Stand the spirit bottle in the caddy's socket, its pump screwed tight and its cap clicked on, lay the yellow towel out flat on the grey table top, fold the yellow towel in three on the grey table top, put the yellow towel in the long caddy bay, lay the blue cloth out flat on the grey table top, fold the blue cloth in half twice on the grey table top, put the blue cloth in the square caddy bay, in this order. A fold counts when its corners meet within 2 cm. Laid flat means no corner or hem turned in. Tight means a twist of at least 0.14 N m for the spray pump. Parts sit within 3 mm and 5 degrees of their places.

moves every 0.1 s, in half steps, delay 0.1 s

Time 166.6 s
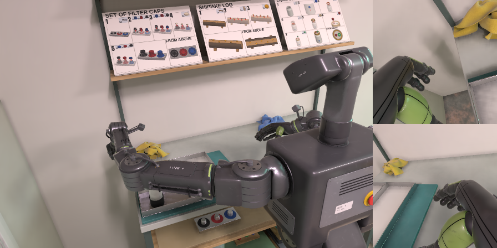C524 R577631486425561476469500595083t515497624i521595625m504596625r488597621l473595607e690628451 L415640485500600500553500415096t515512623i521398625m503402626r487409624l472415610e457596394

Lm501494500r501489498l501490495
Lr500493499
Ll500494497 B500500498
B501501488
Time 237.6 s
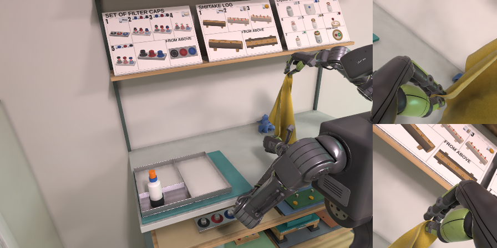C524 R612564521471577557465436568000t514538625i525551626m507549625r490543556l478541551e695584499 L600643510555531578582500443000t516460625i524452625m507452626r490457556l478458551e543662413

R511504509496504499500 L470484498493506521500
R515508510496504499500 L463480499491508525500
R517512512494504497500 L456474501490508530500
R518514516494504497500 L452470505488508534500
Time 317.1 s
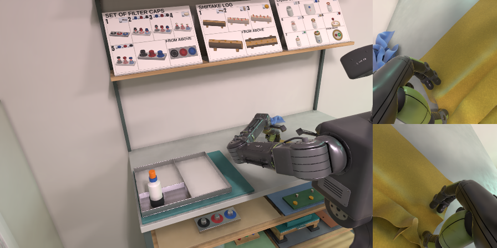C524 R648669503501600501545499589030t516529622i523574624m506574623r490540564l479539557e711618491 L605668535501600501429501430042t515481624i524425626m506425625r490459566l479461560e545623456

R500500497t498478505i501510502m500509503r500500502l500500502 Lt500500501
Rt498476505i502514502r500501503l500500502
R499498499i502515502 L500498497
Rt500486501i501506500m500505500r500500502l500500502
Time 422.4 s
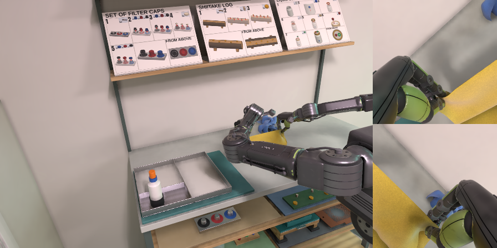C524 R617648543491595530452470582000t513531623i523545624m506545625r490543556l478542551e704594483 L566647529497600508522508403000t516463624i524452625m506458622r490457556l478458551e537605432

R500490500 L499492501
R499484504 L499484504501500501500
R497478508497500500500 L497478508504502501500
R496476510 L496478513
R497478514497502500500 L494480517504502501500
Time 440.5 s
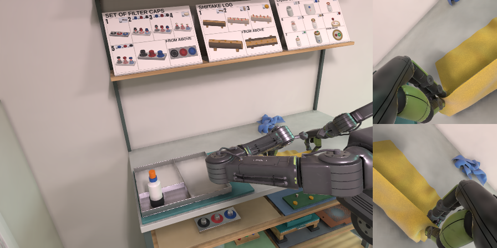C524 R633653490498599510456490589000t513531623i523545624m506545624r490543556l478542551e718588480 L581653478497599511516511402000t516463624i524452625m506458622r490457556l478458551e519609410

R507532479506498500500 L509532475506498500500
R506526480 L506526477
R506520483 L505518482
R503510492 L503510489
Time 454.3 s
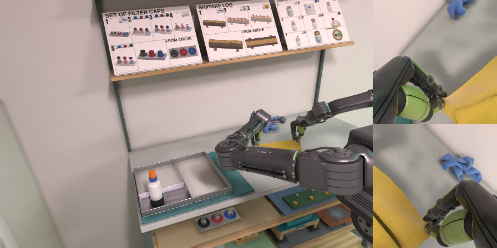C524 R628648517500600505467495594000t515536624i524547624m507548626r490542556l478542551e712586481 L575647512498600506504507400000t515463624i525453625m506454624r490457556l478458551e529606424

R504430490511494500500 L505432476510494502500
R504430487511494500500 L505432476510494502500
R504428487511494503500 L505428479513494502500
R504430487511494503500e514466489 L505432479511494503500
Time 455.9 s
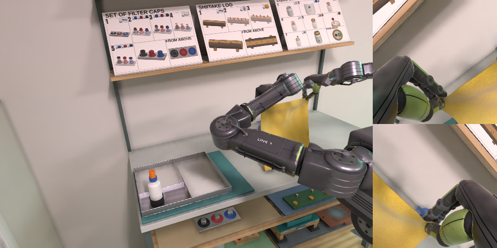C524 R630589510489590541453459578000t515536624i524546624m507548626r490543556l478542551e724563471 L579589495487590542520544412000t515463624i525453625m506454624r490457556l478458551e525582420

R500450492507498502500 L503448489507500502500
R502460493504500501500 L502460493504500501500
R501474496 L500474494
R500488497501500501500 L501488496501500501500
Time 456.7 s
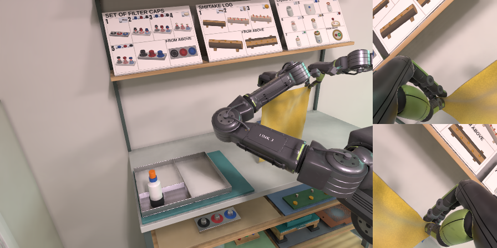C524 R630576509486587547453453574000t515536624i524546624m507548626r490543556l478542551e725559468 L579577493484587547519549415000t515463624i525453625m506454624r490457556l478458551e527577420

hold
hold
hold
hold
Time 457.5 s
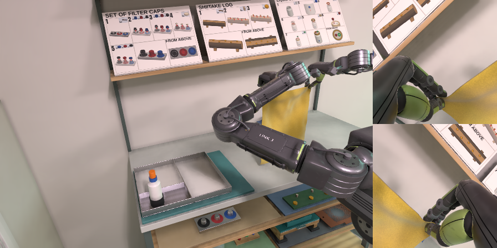C524 R630577509486587547453453574000t515536624i524546624m507548626r490543556l478542551e725559468 L579577493484587547519549415000t515463624i525453625m506454624r490457556l478458551e527577420

hold
hold
hold
hold
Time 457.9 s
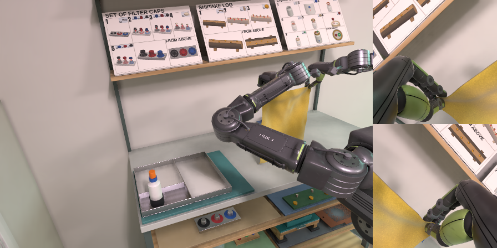C524 R630577509486587547453453574000t515536624i524546624m507548626r490543556l478542551e725559468 L579577493484587547519549415000t515463624i525453625m506454624r490457556l478458551e527577420

hold
hold
hold
hold
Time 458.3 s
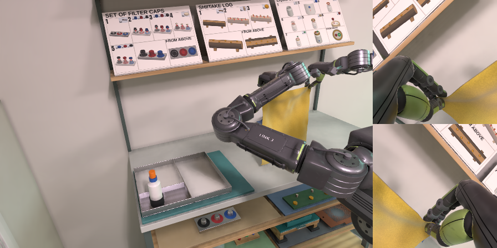C524 R630577509486587547453453574000t515536624i524546624m507548626r490543556l478542551e725559468 L579577493484587547519549415000t515463624i525453625m506454624r490457556l478458551e527577420

hold
hold
hold
hold
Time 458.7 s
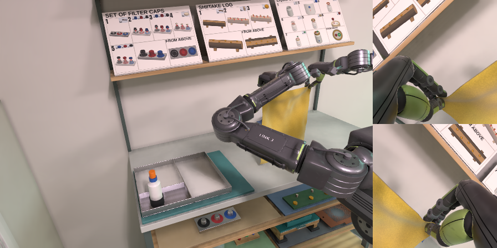C524 R630577509486587547453453574000t515536624i524546624m507548626r490543556l478542551e725559468 L579577493484587547519549415000t515463624i525453625m506454624r490457556l478458551e527577420

hold
hold
hold
hold
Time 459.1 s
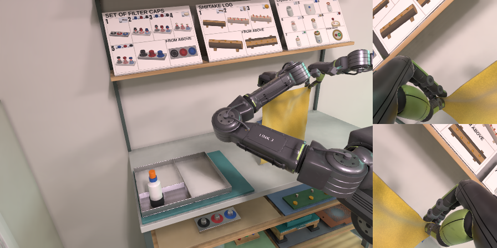C524 R630577509486587547453453574000t515536624i524546624m507548626r490543556l478542551e725559468 L579577493484587547519549415000t515463624i525453625m506454624r490457556l478458551e527577420

hold
hold
hold
hold
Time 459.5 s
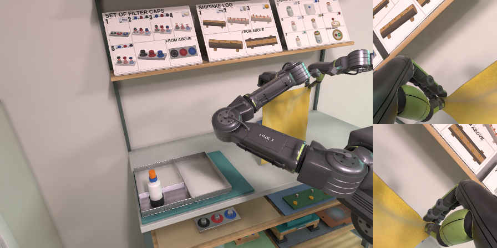C524 R630577509486587547453453574000t515536624i524546624m507548626r490543556l478542551e725559468 L579577493484587547519549415000t515463624i525453625m506454624r490457556l478458551e527577420

hold
R499504504 L499504504
R497510511 L496510513
R494516520 L493516521
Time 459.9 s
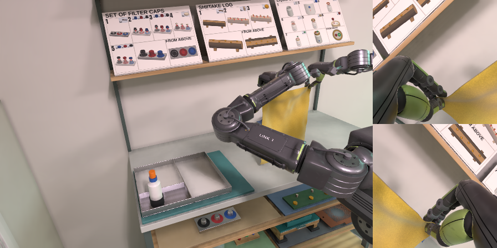C524 R630577509486587547453453574000t515536624i524546624m507548626r490543556l478542551e725559468 L579577493484587547519550415000t515463624i525453625m506454624r490457556l478458551e527577420

R490518527 L490518527e499510501
R488520534 L490518532
R489516538500500500500 L488516537
R488514539499500499500 L488514539499500499500
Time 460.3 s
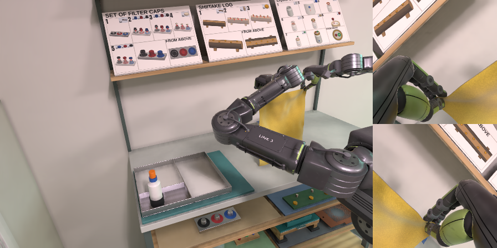C524 R628581515486587547453453575000t515536624i524546624m507548626r490543556l478542551e723561471 L577581499484587547519549415000t515463624i525453625m506454624r490457556l478458551e527579421

R487510541499500499500 L488510542
R488510542497500500500 L488510542499500499500
R488508542 L487510541497500500500
R488510542497500500500 L487510541497500500500
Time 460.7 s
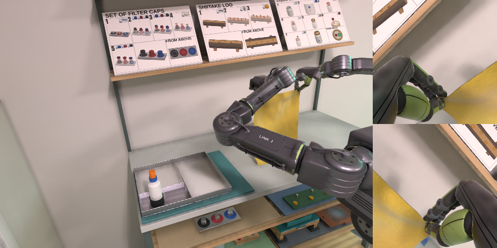C524 R625584525487588545452455576000t515536624i524546624m507548626r490543556l478542551e719564473 L574584509485588545520548414000t515463624i525453625m506454624r490457556l478458551e528582424

R489514541 L488512542499500499500e511504514
R488516539497500500500 L487518541497500497500
R488518539496500499500 L487520538496500499500
R487522538496500499500 L487524538496500499500
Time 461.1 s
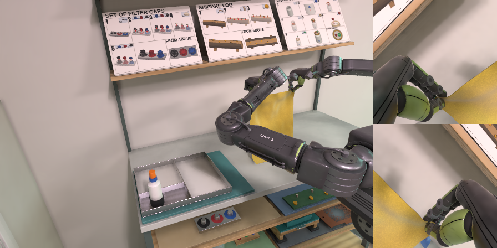C524 R622588534487590543452457577000t515536624i524546624m507548626r490543556l478542551e715566476 L571588518486589543520545413000t515463624i525453625m506454624r490457556l478458551e530583426

R488524537496500499500 L487524538496500499500
R490524535496500499500 L488526537496500499500
R492524535496500499500 L490526535496500499500
R492526535496500499500 L491526537496500499500
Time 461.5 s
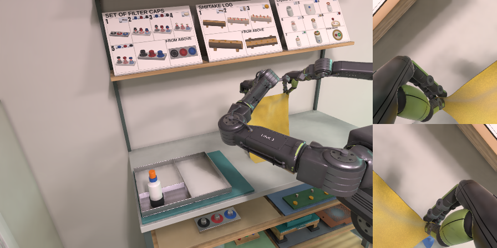C524 R620593543489592539452461578000t515536624i524546624m507548626r490543556l478542551e709568478 L568594527487591539521541411000t515463624i525453625m506454624r490457556l478458551e533586430

R492530535494500500500 L492526535496500499500
R491532534494500500500 L490530532493500498500
R491532531496500499500 L490532530493500498500
R491532528494500497500 L491530528496500499500e520504517
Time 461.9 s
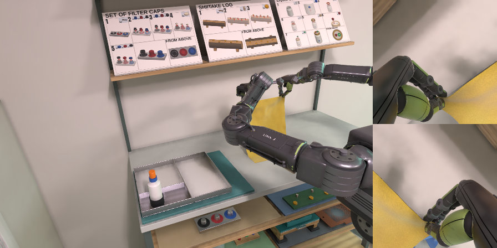C524 R618600551490593534451465580000t515536624i524546624m507548626r490543556l478542551e704572480 L566601535488593535521536409000t515463624i525453625m506454624r490457556l478458551e537588434

R490532527494500497500 L491530528496500499500
R491532522496500499500 L491528525496500499500
R494530520497500500500 L493528521
R496524515497500500500 L496522515497500500500
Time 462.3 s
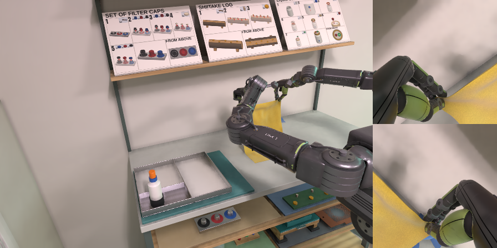C524 R615608557491595530450469581000t515536624i524547624m507548626r490543556l478542551e697576482 L564608541489595531522532408000t515463624i525453625m506454624r490457556l478458551e541589437

R496516510 L496514510
R497508503 L497506503
R501500499
R503496497500500500500
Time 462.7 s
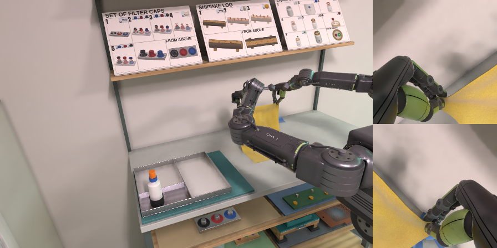C524 R614613560492595529450471582000t515536624i524547624m507548626r490543556l478542551e694579482 L563612544490595529522531407000t515463624i525453625m506454624r490457556l478458551e543591438

hold
L501496499
hold
hold
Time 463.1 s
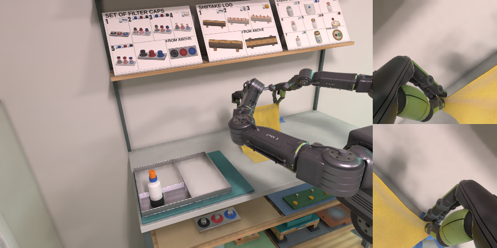C524 R615612560492595529450471582000t515536624i524547624m507548626r490543556l478542551e694579482 L563612544489595529522531407000t515463624i525453625m506454624r490457556l478458551e543591438

hold
hold
hold
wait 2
R503502497499500499500 L503504497499500499500
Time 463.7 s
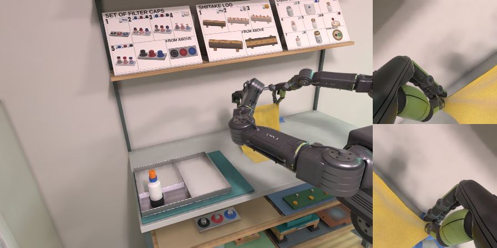C524 R615612560492595529450471582000t515536624i524547624m507548626r490543556l478542551e694579482 L563612544489595529522531407000t515463624i525453625m506454624r490457556l478458551e543591438

R503508497 L507510499
R504514499497500500500 L510516499496498499500
R504516499496500499500 L511518497496498499500
R506514497 L510516496496500499500
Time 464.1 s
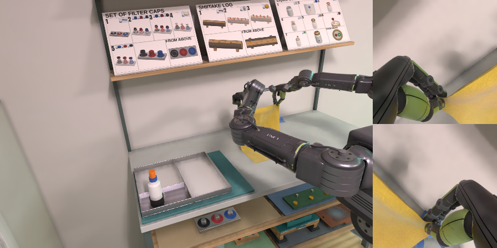C524 R615615560492596527450473582000t515536624i524547624m507548626r490543556l478542551e694579482 L565615545490596527523529407000t515463624i525453625m506454624r490457556l478458551e544592439

R507510493497498500500 L509514492
R509506483 L509508480
R509502472 L510504470
R509502466 L509504466
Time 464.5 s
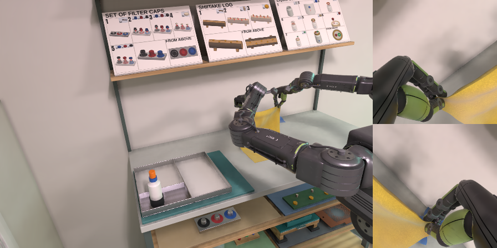C524 R617617558492596525449474582000t515536624i524547624m507548626r490543556l478542551e696580483 L566618542491596526523527407000t515463624i525453625m506454624r490457556l478458551e544593439

R509504466 L509506466
R509508469 L508508470
R508512473e514496497 L508510473e487502490
R507514476 L509514475
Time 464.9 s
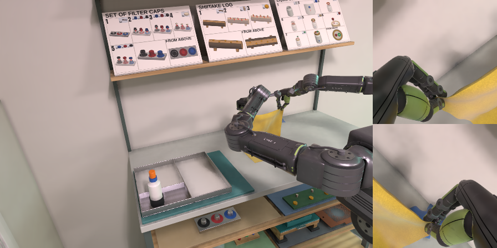C524 R618619552492596526450474582000t515536624i524547624m507548626r490543556l478542551e702580482 L568620536491596526523528407000t515463624i525453625m506454624r490457556l478458551e539595435

R506514475 L510514476
R506516475 L509516478499500499500
R506518477 L509516478
R507516479499500499500 L507516476
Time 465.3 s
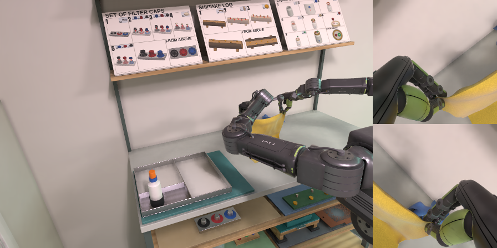C524 R620623547492596525450474582000t515536624i524547624m507548626r490543556l478542551e705580482 L570623531491596526523527406000t515463624i525453625m506454624r490457556l478458551e536597433

R507516476 L506516475499500501500
R507516476 L506516477497500500500
R509516478 L506514477
R507516479497500500500 L506516477
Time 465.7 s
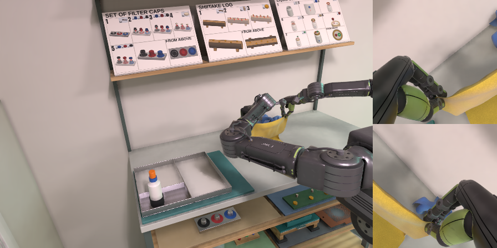C524 R621627543493597525449475582000t515536624i524547624m507548626r490543556l478542551e708581481 L571627526491597525523526406000t515463624i525453625m506454624r490457556l478458551e534599431

R506518477 L507518479
R505518479 L509516480
R505514482 L506512483
R504510485 L503512486
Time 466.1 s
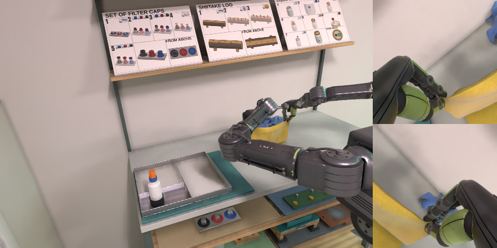C524 R622631538493597524449476583000t515536624i524547624m507548626r490543556l478542551e711583481 L573631522491597525523526406000t515463624i525453625m506454624r490457556l478458551e533601429

R506508489 L503510489497500500500
hold
L503498497500500500500
R500498497
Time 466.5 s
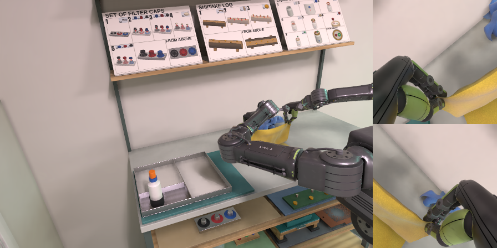C524 R623633537493597524449476583000t515536624i524547624m507548626r490543556l478542551e712584481 L573633521491597523523525406000t515463624i525453625m506454624r490457556l478458551e532602429

hold
L500498497
hold
R500494500 L500494500
R499488504 L498488507
R497480511500502500500 L497480514
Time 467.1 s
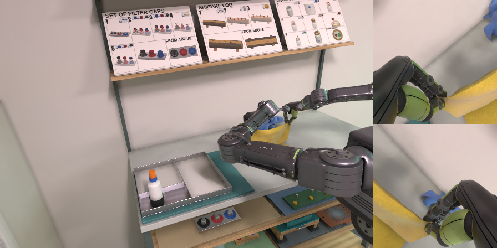C524 R623633537493597524449476583000t515536624i524547624m507548626r490543556l478542551e712584481 L573633521491597524523525406000t515463624i525453625m506454624r490457556l478458551e532602429

R496472515 L493472518500502500500
R493468518500502500500 L493468521e508478509
R494466520 L491466522500502500500
R494466520500502500500 L493464524
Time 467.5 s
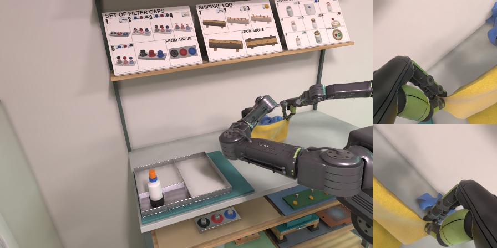C524 R622628540493597524450476584000t515536624i524547624m507548626r490543556l478542551e710581481 L572628525492597523522525406000t515463624i525453625m506454624r490457556l478458551e534599430

R497468520 L493468521500502500500
R494462520 L494462520503502500500
R495462521 L494462520
R495468518 L494468517
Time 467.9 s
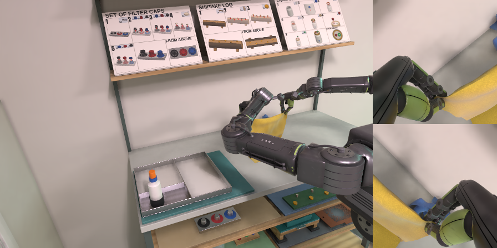C524 R620621545494597523451477584000t515536624i524547624m507548626r490543556l478542551e706578481 L570621530492597524521525405000t515463624i525453625m506454624r490457556l478458551e536595433

R497476514 L496476513
R498484507 L498482507
hold
hold
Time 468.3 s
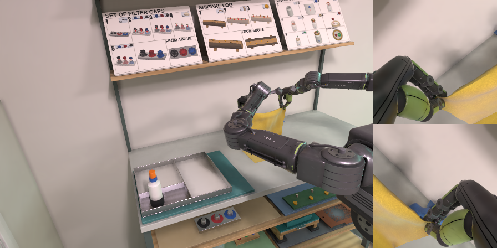C524 R620616549494597523451477584000t515536624i524547624m507548626r490543556l478542551e704576481 L569616534492597524521525406000t515463624i525453625m506454624r490457556l478458551e538593435

hold
hold
hold
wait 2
R502496493 L503498492497500500500
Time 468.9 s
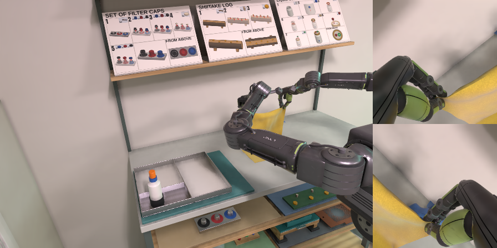C524 R620616549494597524451476584000t515536624i524547624m507548626r490543556l478542551e704576481 L569616534492597524521525406000t515463624i525453625m506454624r490457556l478458551e538593435

R503498486499500499500 L504498485
R505498479 L506498480497500500500
R506498475496500499500 L506498477496500499500
R507498476 L507498476496500499500
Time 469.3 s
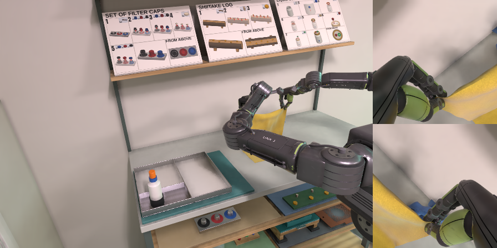C524 R620616546494597523451477584000t515536624i524547624m507548626r490543556l478542551e705575481 L570616531492597522521523405000t515463624i525453625m506454624r490457556l478458551e538593434

R507498476496500499500 L507498476496500499500
R507498479496500499500 L505498479
R506498483 L503498483497500500500
R504498490497500500500 L503498489
